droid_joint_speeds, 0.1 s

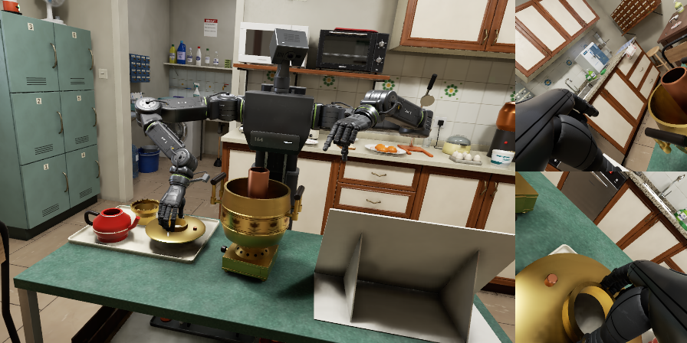R joints 82 64 -111 117 33 -53 80, 493 -256 69, 0 1 -100, 100 -2 0, 64, tips 12 2 106, 19 78 106, 3 78 105, -11 73 102, -23 75 91. L joints 99 65 -83 108 93 -44 6, 563 190 364, 28 -24 -93, -71 60 -37, 60, tips 12 10 103, 12 -88 104, 5 -37 62, -8 -34 55, -18 -33 50. Torso joints 700. Base. Camera 1371 96 532, -95 -12 -29, -15 99 8

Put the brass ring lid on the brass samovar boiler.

[0.17, 0.09, 0.01, 0.15, 0.16, -0.05, -0.22, 0.39, 0.000, 0.000, 0.000, 0.000, 0.000, 0.000, 0.000, 0.000, 0.000, 0.000, 0.000, 0.000, 0.000, 0.000, 0.000, -0.08, 0.03, -0.04, 0.05, -0.07, 0.10, 0.01, 0.25, 0.000, 0.000, 0.000, 0.000, 0.000, 0.000, 0.000, 0.000, 0.000, 0.000, 0.000, 0.000, 0.000, 0.000, 0.000, 0.046, 0.000, 0.000, 0.00]
